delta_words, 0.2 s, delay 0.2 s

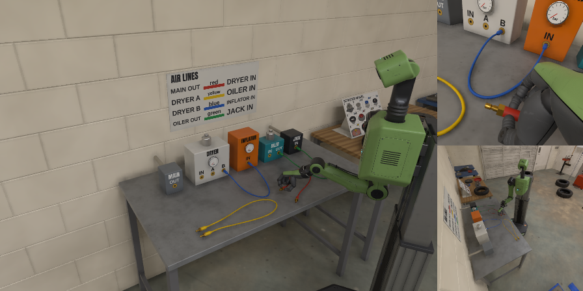R 328 949 1368, -36 91 -20, -62 -8 78, 3, tips 19 34 106, 18 58 108, 7 45 62, -10 42 56. Base. Camera 986, 0 45 89, 100 0 0

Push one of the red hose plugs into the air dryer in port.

R left 45 up 40 away 82 tipnear 11 cw 21 tipright 3 close 3t500509495i502491495m500500500r500502499 B500500500
